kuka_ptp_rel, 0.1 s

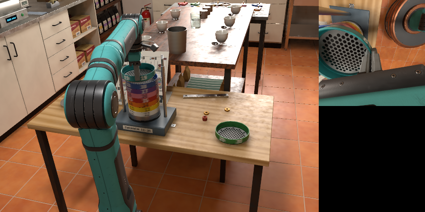R joints -35 -15 105 0 90 -97, 424 257 306, 0 -1 -100, -73 -68 0, 2. Base. Camera -422 -681 876, 62 61 -49, 67 -74 -6

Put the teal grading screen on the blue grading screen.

PTP_REL {A1 -0.09, A2 0.82, A3 -0.38, A4 0.09, A5 -0.44, A6 2.04}
GRIP(0.3)
